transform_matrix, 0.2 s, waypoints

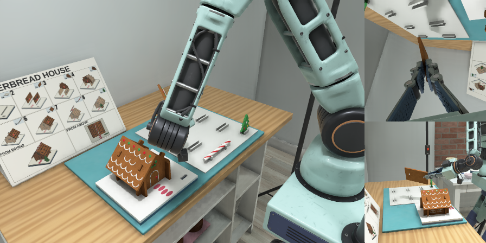R 452 70 182, 62 -69 -37, 49 71 -51, 6. Base. Camera -48 572 579, 59 -63 -51, -74 -68 -2
matrix: -0.614 0.486 0.622 0.452 -0.134 0.712 -0.689 0.070 -0.778 -0.506 -0.372 0.182; gripper: 0.006
base: 0.000 0.000 0.000

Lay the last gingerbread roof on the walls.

matrix: -0.630 0.361 0.687 0.432 -0.258 0.737 -0.624 0.090 -0.732 -0.571 -0.372 0.180; gripper: 0.000
